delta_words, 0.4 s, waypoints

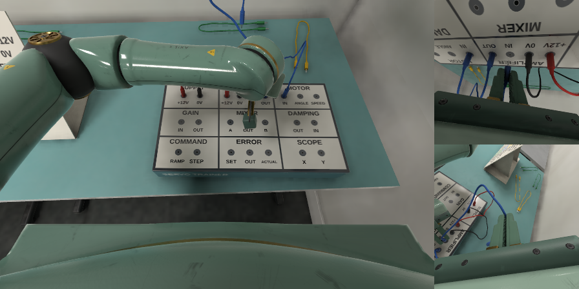R 46 150 449, -81 58 -4, -45 -59 67, 3. L 98 387 339, 21 80 56, -94 0 35, 11. Base. Head 0 66. Camera 499, 0 91 40, 100 0 0

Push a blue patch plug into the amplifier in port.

R right 0 tipaway 0 close 2 L down 5 tipaway 2 tipright 1 close 11
